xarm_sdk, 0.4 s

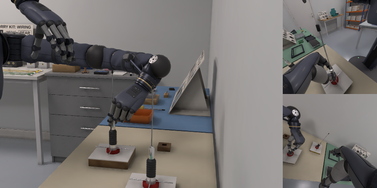R 509 -61 348, 0 0 -100, 100 0 0, 96, tips 15 -12 123, 21 106 124, 4 106 125, -13 107 122, -28 104 102. L 566 137 129, -44 1 -90, 5 100 -1, 2, tips 16 -34 125, 16 -58 125, 7 -45 63, -10 -42 56, -22 -41 51. Camera 1081 -710 450, -43 87 -23, 89 45 1
right.set_servo_cartesian([509.3, -60.7, 348.4, -180.0, 0.0, 89.9])
right.set_gripper_position(850)
right.move_thumb(15.0, -11.9, 123.1)
right.move_index(21.1, 105.6, 124.2)
right.move_middle(3.9, 106.2, 125.3)
right.move_ring(-12.5, 106.7, 121.6)
right.move_little(-28.2, 104.4, 102.2)
left.set_servo_cartesian([566.4, 136.8, 129.1, -179.4, -26.4, 176.7])
left.set_gripper_position(21)
left.move_thumb(16.0, -33.8, 124.9)
left.move_index(15.8, -57.6, 125.5)
left.move_middle(6.7, -44.7, 62.9)
left.move_ring(-9.8, -42.2, 56.4)
left.move_little(-21.8, -41.0, 51.0)

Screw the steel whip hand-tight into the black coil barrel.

right.set_servo_cartesian([509.0, -60.3, 348.6, -180.0, 0.0, 89.9])
left.set_servo_cartesian([566.4, 137.1, 128.9, -180.1, -26.3, 176.8])
left.set_gripper_position(0)
left.move_thumb(16.3, -50.4, 119.1)
left.move_index(18.2, -43.5, 119.8)
left.move_middle(6.7, -44.2, 63.1)
left.move_ring(-9.9, -41.9, 56.5)
left.move_little(-21.4, -41.1, 50.9)
